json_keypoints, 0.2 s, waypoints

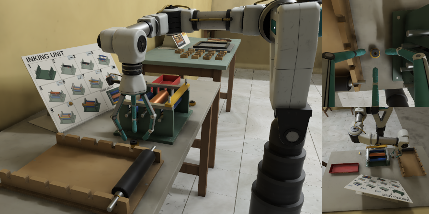R 469 91 48, 0 0 -100, -63 -78 0, 57, tips 0 -35 199, 30 17 199, -30 18 199. Camera 179 836 457, 24 -90 -37, -97 -26 0
{"arm": {"points": [468.6, 90.7, 167.5, 493.3, 120.6, 47.6, 444.8, 60.7, 47.4], "thumb": [0.0, -35.1, 199.0], "index": [29.8, 17.4, 199.3], "middle": [-30.5, 17.6, 199.3]}}

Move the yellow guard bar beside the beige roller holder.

{"arm": {"points": [468.1, 87.6, 212.8, 493.6, 117.7, 92.9, 443.3, 57.7, 92.7], "thumb": [0.0, -35.4, 198.9], "index": [30.6, 17.8, 199.3], "middle": [-31.0, 18.0, 199.2]}}
